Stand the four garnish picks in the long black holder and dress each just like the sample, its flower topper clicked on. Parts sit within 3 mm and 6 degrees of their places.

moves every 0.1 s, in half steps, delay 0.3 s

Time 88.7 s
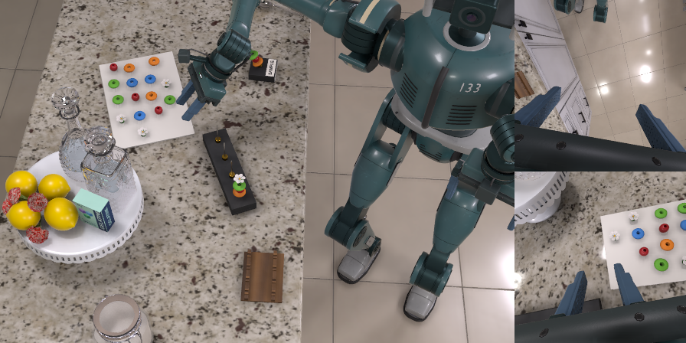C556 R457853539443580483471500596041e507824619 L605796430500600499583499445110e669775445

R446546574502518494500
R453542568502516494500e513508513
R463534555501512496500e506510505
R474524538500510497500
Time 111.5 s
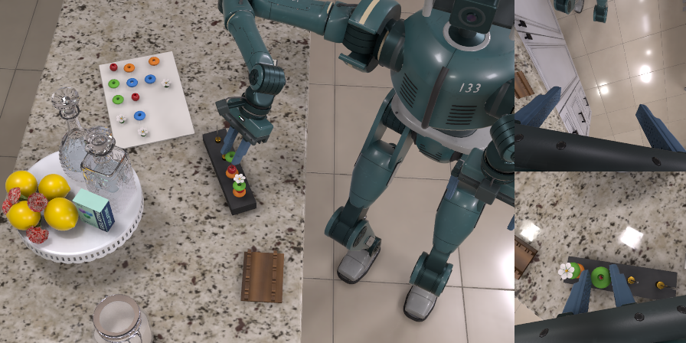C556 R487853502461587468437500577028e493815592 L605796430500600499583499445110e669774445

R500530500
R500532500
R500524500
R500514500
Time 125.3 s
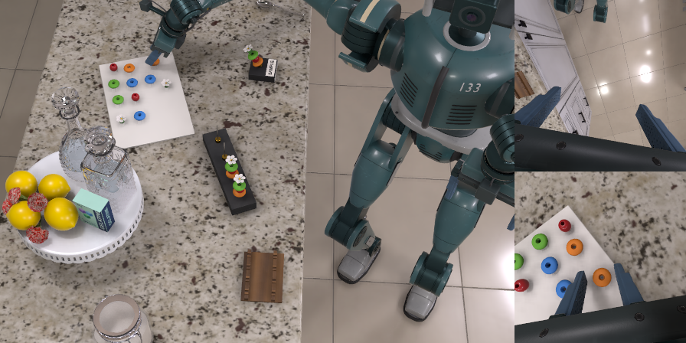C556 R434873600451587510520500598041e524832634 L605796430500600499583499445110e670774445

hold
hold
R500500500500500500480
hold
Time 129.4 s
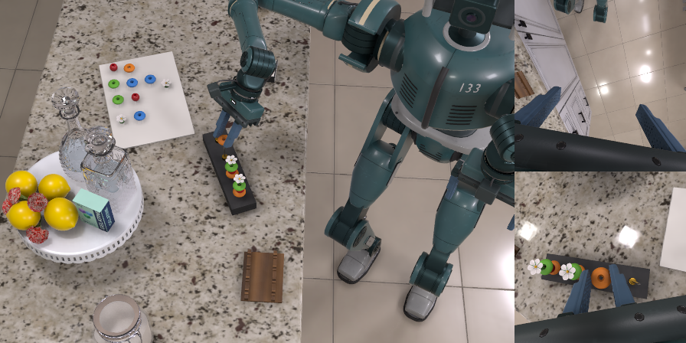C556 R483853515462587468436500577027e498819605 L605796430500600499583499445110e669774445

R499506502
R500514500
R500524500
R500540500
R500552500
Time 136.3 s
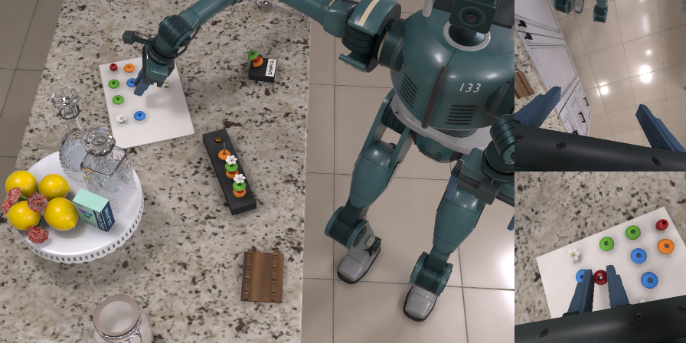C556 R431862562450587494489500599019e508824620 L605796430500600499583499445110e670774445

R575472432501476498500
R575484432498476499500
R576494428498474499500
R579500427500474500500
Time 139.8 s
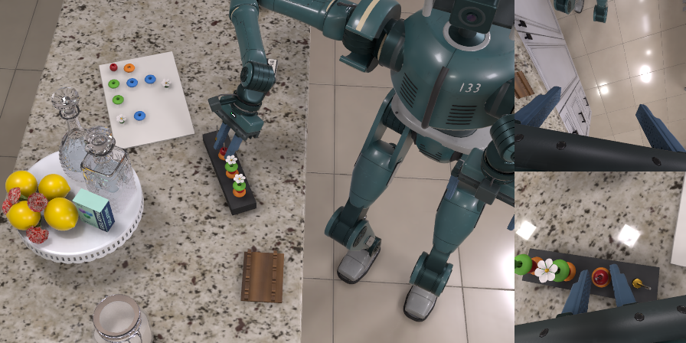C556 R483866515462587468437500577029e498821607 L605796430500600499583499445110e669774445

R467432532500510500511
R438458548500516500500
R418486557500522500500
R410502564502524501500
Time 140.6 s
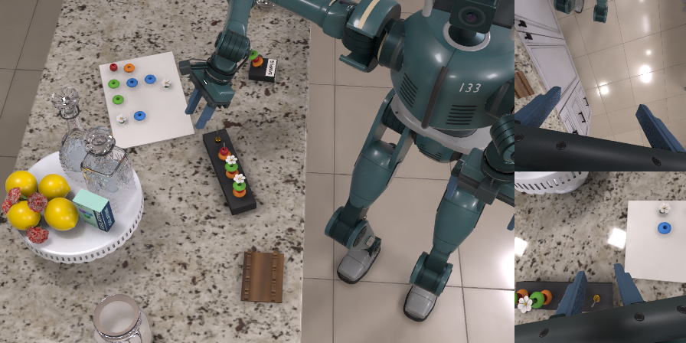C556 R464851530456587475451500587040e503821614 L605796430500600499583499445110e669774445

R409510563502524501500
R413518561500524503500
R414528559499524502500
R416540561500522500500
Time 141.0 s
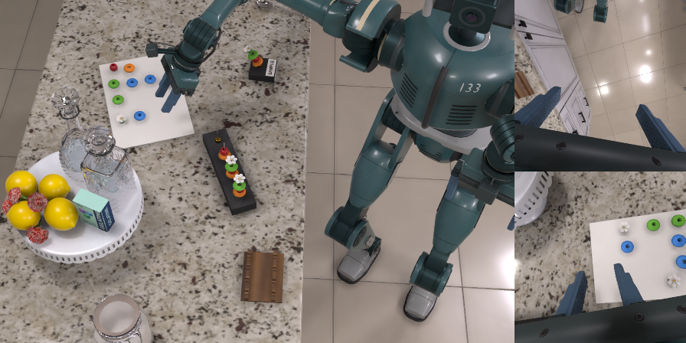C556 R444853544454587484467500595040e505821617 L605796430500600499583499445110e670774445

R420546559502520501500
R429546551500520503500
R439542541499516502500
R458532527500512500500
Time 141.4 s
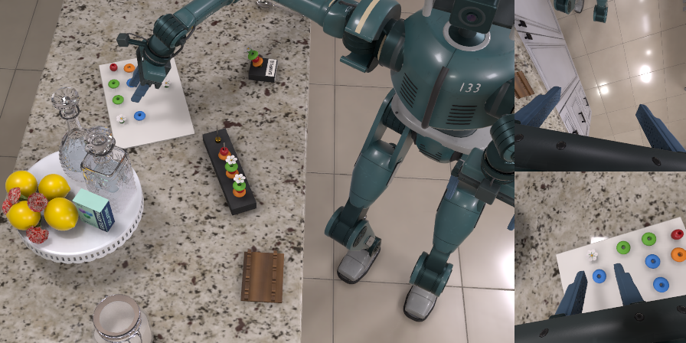C556 R426859558451587492484500599040e504821616 L605796430500600499583499445110e670774445

R472522516502508501500
R487510507
R496502502
hold
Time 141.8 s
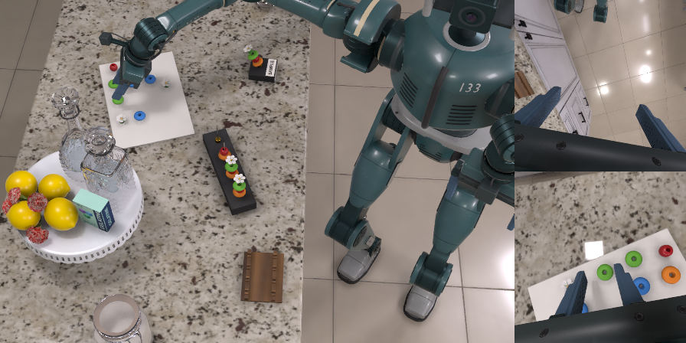C556 R414867566451587497495500600040e502821613 L605796430500600499583499445110e670774445

hold
hold
R500516500
R500532500
R500538500
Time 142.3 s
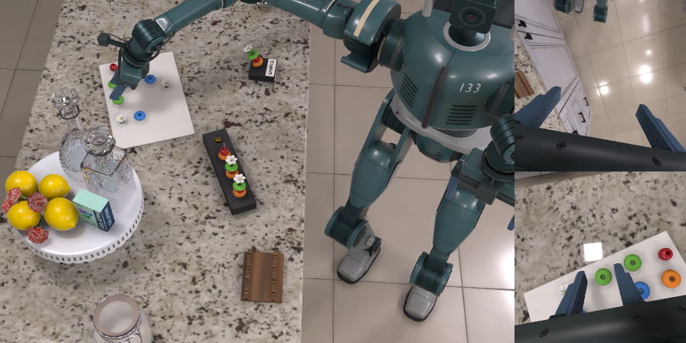C556 R413868566450587498496500600040e501821612 L605796430500600499583499445110e669774445

R500534500
R501526498
R501516498
R501508498
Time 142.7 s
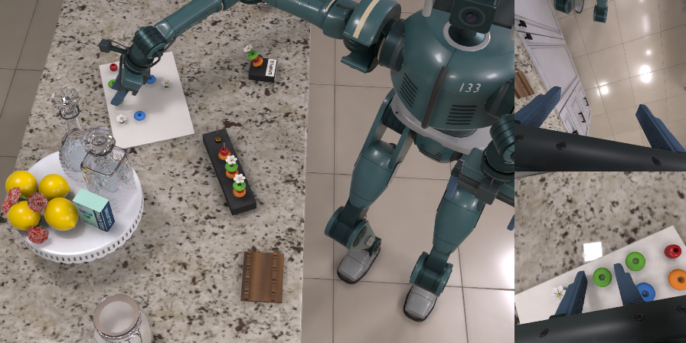C556 R413874566450586498496500600040e501821611 L605796430500600499583499445110e669774445

hold
hold
R500502500500500500480
hold
hold
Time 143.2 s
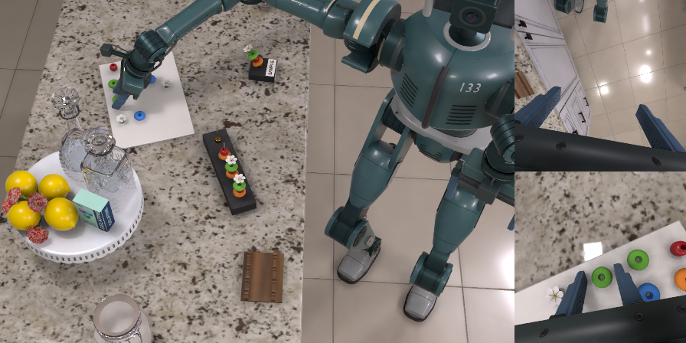C556 R413877566450586498496500600040e501821611 L605796430500600499583499445110e669774445

hold
R499500502
R499482502
R502464501
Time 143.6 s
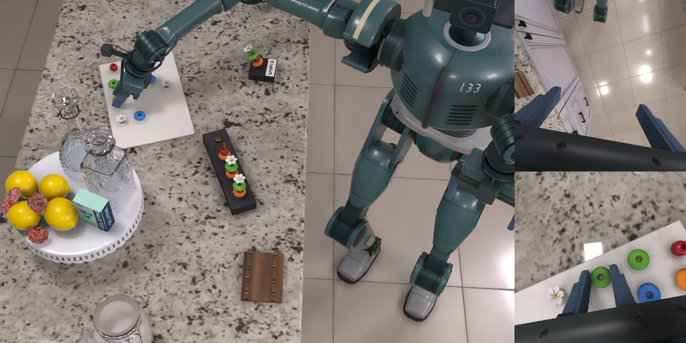C556 R413877566449586498496500600028e501821611 L605796430500600499583499445110e669774445

R502460501500500500490
R500468500
R498482499
hold
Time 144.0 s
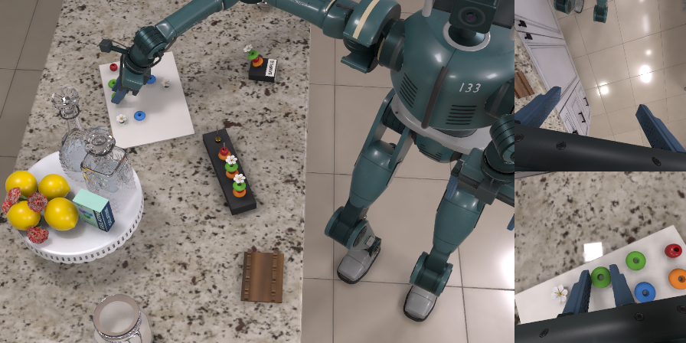C556 R414872566450586498496500600028e501821612 L605796430500600499583499445110e669774445

hold
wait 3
R515488491500496500500
R532472479500492500500
R550454466500486500500
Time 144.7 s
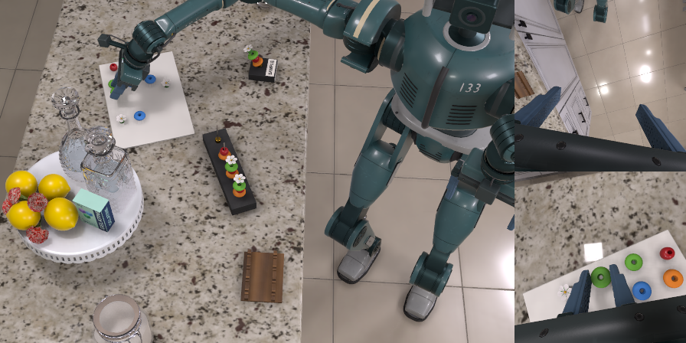C556 R413869566450586498496500600028e501821612 L605796430500600499583499445110e669774445

R562446455500482497500
R568446450500482497500
R572452445500482500500
R576462443500480500500
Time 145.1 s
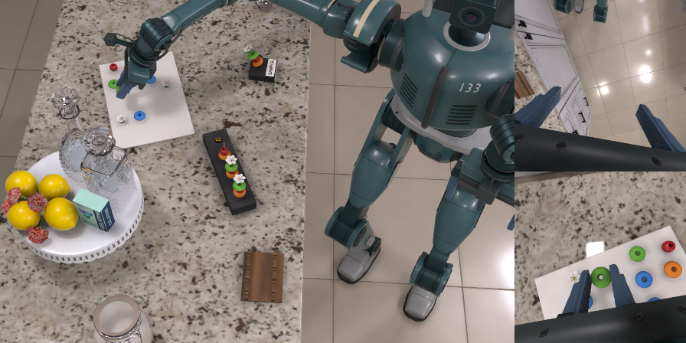C556 R420863562450586495490500599028e503820614 L605796430500600499583499445110e669774445

R580470441501478498500
R582482440500478497500
R583490438498476499500
R584494439500476500500
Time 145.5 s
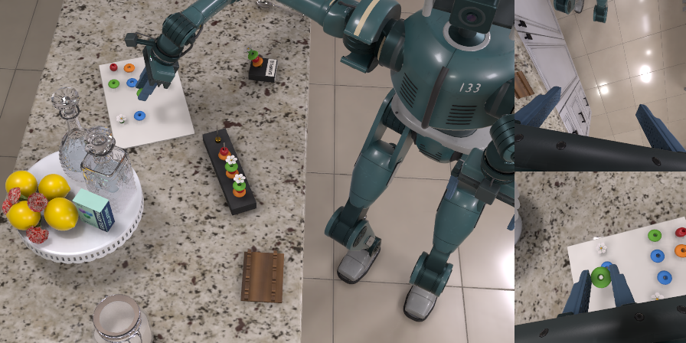C556 R435853550451586488476500597028e505820617 L605796430500600499583499445110e669774445

R587496439501476498500
R587496439501478498500
R584496439498478499500
R583496441498478499500
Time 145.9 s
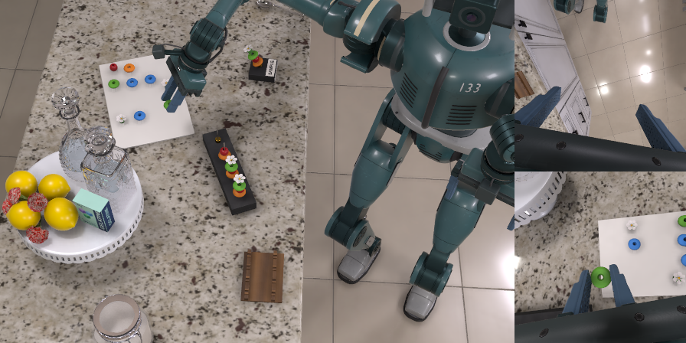C556 R453850537454586480460500592028e504820616 L605796430500600499583499445110e669774445

R579496443500478500500
R567502451500482500500
R551512462501486498500
R532518477500492497500
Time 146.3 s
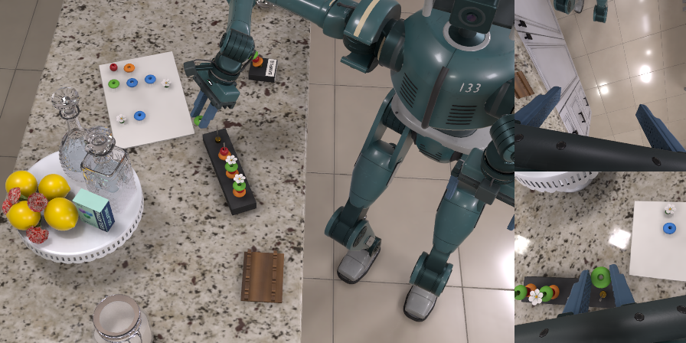C556 R471849524458586472445500584028e501820612 L605796430500600499583499445110e669774445

R513522490498496499500
R504514498
hold
hold
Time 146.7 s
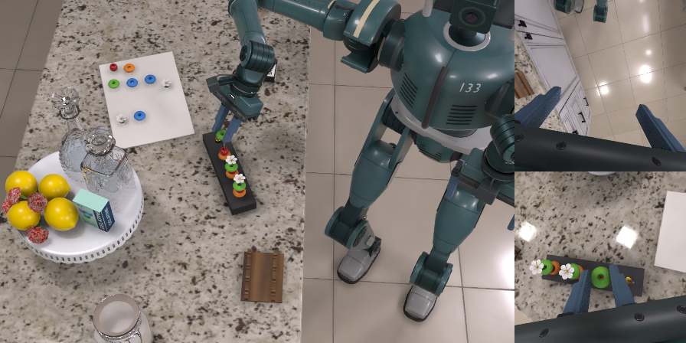C556 R483851516461587469437500577028e498820605 L605796430500600499583499445110e669774445

hold
R497506497
R495514496
R497522497
R498526499
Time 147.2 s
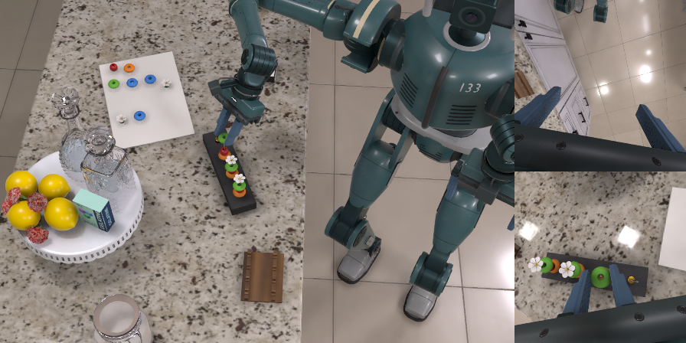C556 R483853515462587468436500577028e498820606 L605796430500600499583499445110e669774445

R499530502
R499532502
R500524500
R501516498
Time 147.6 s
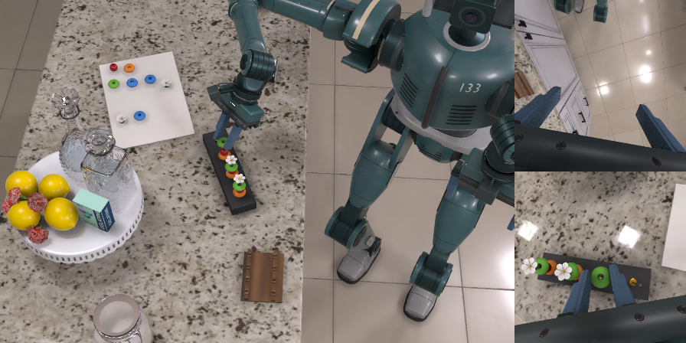C556 R482857515462587468436500577028e498821606 L605796430500600499583499445110e669774445

hold
R500504500500500500514
R498504499500500500509
hold
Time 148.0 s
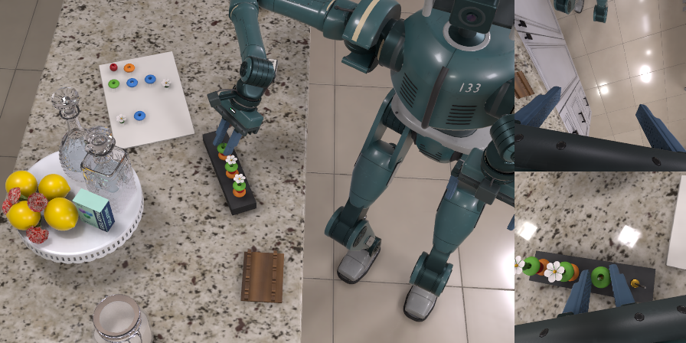C556 R482862515462586468436500577028e498821607 L605796430500600499583499445110e669774445

hold
hold
hold
R505474504
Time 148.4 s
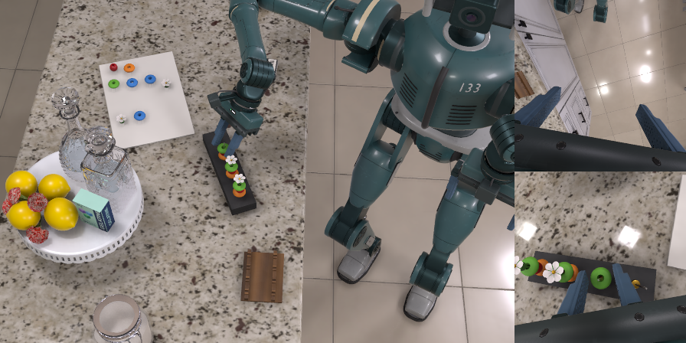C556 R482862515461586468436500577037e498821607 L605796430500600499583499445110e669774445

R502450510501500498500
R478444521504506495500
R447454532506514492503
R422476540509520489500
R410496546510522488495
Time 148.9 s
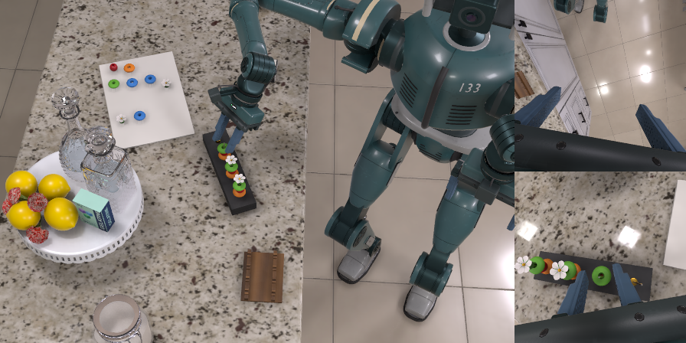C556 R483857516462587468436500577037e498821607 L605796430500600499583499445110e669774445

R404504549508522486500
R404506549507522488500
R403512548507522488500
R404518546507522488500
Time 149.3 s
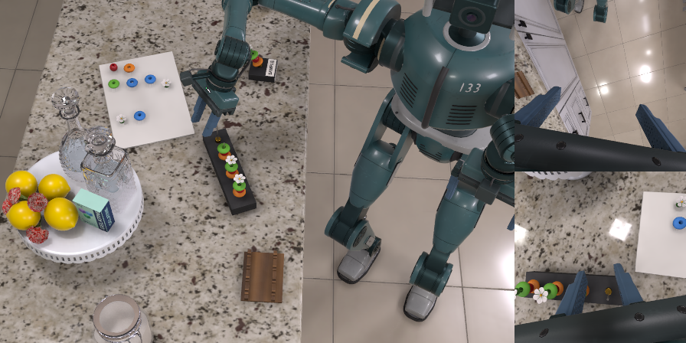C556 R468851524465591478447500585039e499820607 L605796430500600499583499445110e669774445

R407524546507522488500
R411532547506522487500
R414542546506520487500
R415550545504520488500e483504458
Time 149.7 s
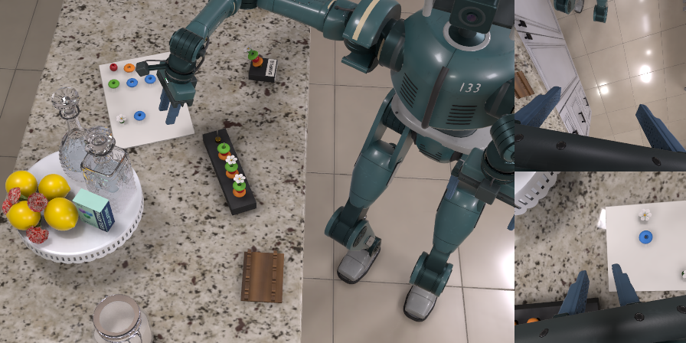C556 R447854534472595488461501592035e497821605 L605796430500600499583499445110e670774445

R427550537505516491500e483502458
R438546530503514493500
R457534519501510496500
R473522512501506498500
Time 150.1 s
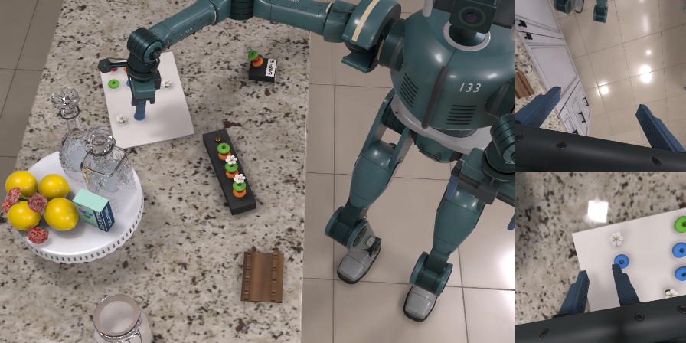C556 R428862545482598495476501597035e494822596 L605796430500600499583499445110e670774445

R485510506
R494502501502502501500
hold
R501500498500500500500
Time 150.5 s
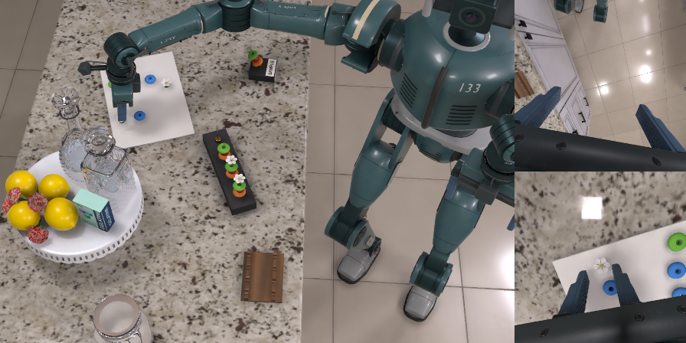C556 R419870550486599497484501599035e491823588 L605796430500600499583499445110e669774445

hold
R500500500
R500502500
R500514500
R500528500
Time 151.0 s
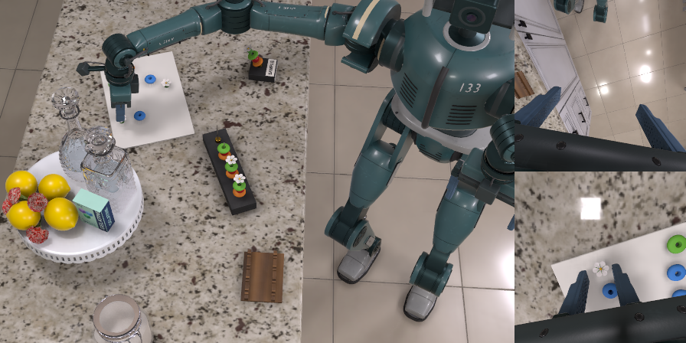C556 R418870550486599498484500599035e491823587 L605796430500600499583499445110e669774445

R499534502
R497530500
R500522500
R501514498
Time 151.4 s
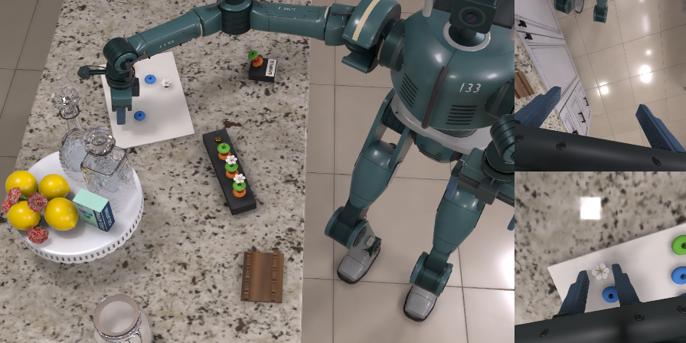C556 R418874550486599498484500599035e491824588 L605796430500600499583499445110e669774445

hold
hold
R500502500500500500478
hold
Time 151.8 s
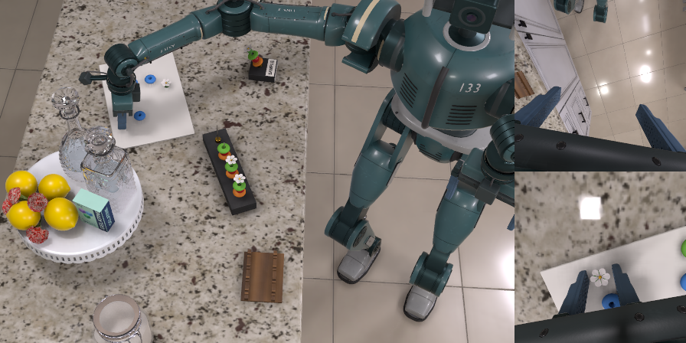C556 R418878550486599498484500599035e491825588 L605796430500600499583499445110e669774445

hold
hold
R500498500
R500480500
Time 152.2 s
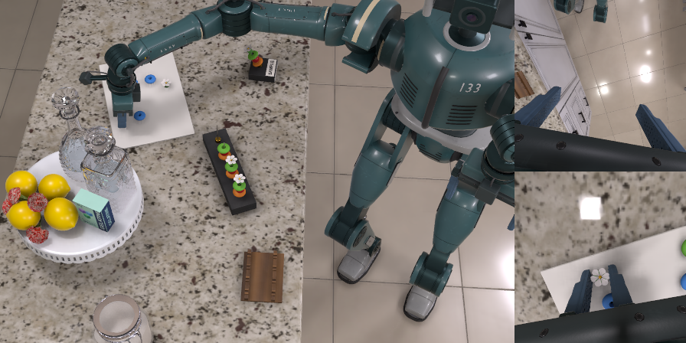C556 R418878550486599498484500599024e491825588 L605796430500600499583499445110e669774445

R498460499
R500458500
R500470500
R500484500
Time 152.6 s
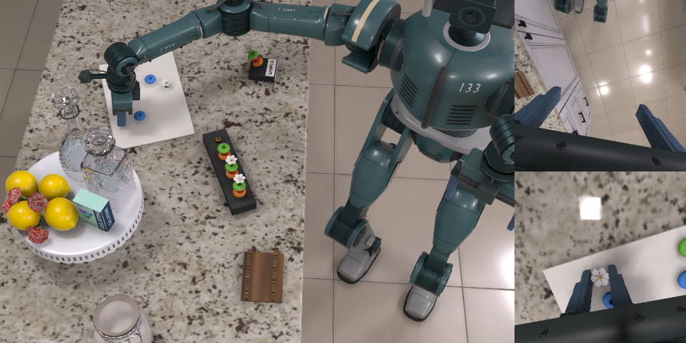C556 R418875550486599498484500599024e491825588 L604796430500600499583499445110e669774445

hold
hold
hold
R516486493500496500500
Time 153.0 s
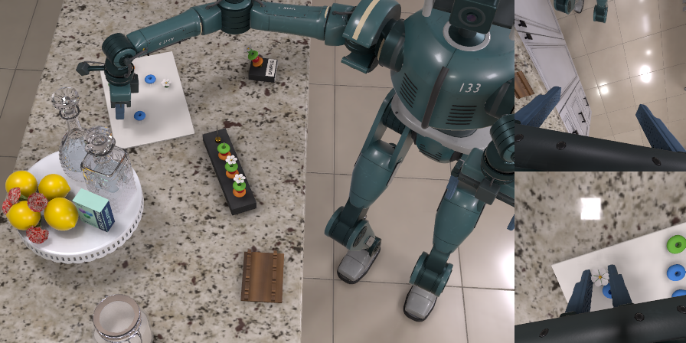C556 R418870550486599498484500599024e491823587 L605796430500600499583499445110e669774445

R535468482500492500500
R552450473500488500500
R564442464498484499500
R574442459500482497500
R582448458501482498500
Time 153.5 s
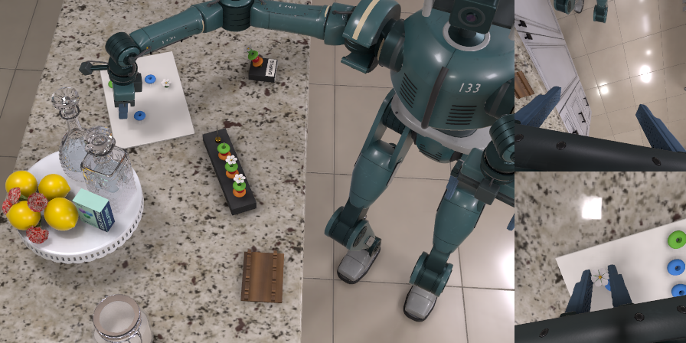C556 R421866548486599497481500598024e492822590 L604796430500600499583499445110e669774445

R589460456500480500500
R591472457500480497500
R592484453500478497500
R592494453501478498500
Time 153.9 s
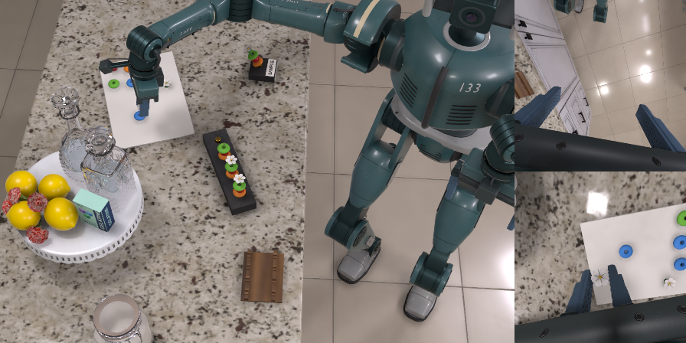C556 R437854539486599496469500595024e493821595 L605796430500600499583499445110e669774445

R594498453501478498500
R593498451500478497500
R592498453498478499500
R587500455498480499500e495496481
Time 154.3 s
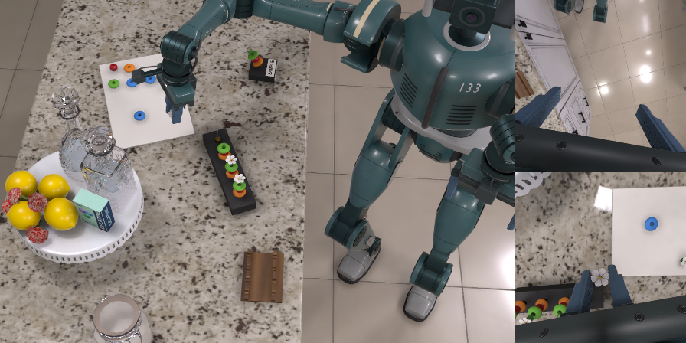C556 R456850529487599494455499589024e494820597 L605796430500600499583499445110e669774445

R573506463501484498500e495496481
R554512474500488497500e497500482
R530518485498492499500e499504494
R511520496e503502503
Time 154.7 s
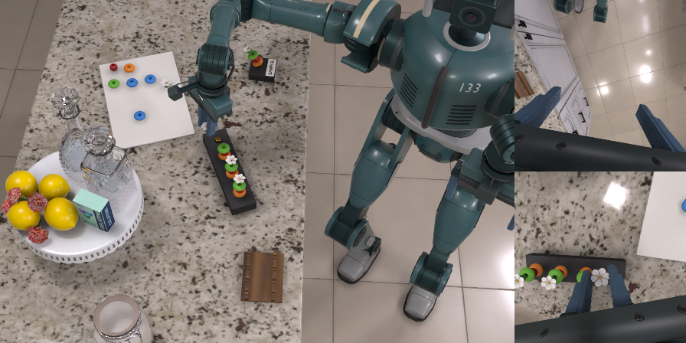C556 R476850519488599491441500581024e493820594 L605796430500600499583499445110e670774445

R502514501
hold
hold
hold
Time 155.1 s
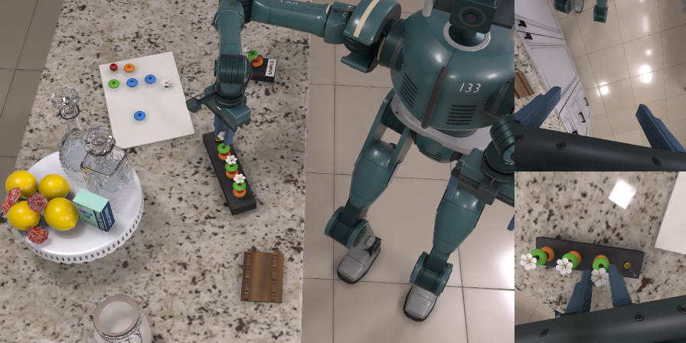C556 R483853516489599491436500577024e492821592 L605796430500600499583499445110e669774445

R500508500
R500514500
R501514498
R500514497
R500516497
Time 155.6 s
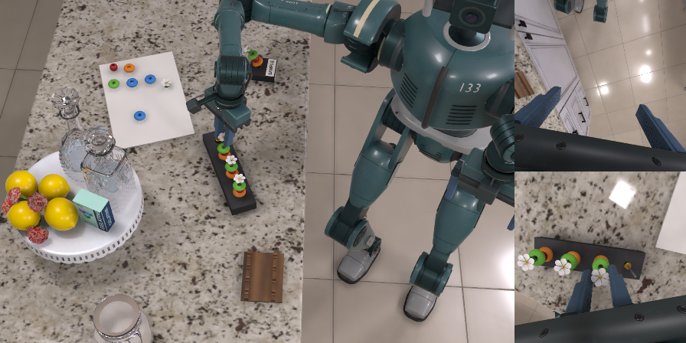C556 R483854516489599491436500577024e493821593 L605796430500600499583499445110e669774445

R500516500
R500514500
R501516498
hold
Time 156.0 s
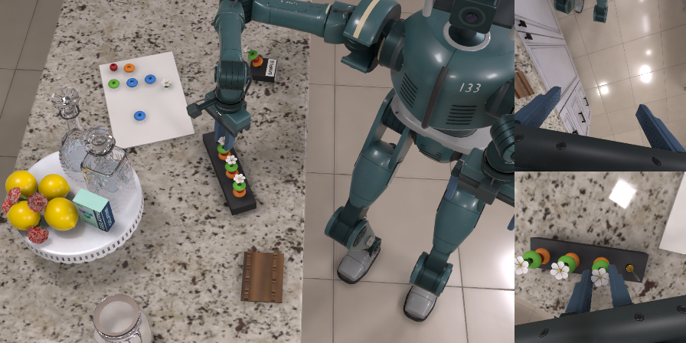C556 R483858515489599491436500577024e493821593 L605796430500600499583499445110e669774445

hold
hold
R500506500
R500496500
